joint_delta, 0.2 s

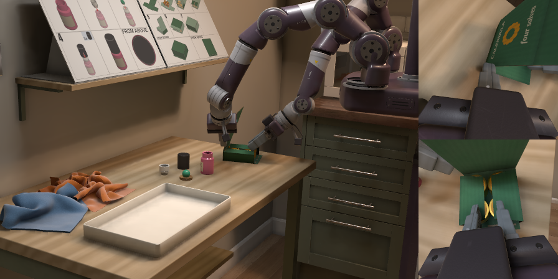R joints -48 28 89 45 -132 34 163, 429 84 52, 72 17 -68, 23 -97 0, 30. L joints 15 51 41 63 60 46 -137, 508 165 73, 15 -61 -78, -95 -31 6, 0. Torso joints 811. Base. Camera -147 1935 560, 36 -90 -25, -93 -38 3

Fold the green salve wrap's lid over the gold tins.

R507517498491493485504500 L459480493525458448553501 T499 B500500500
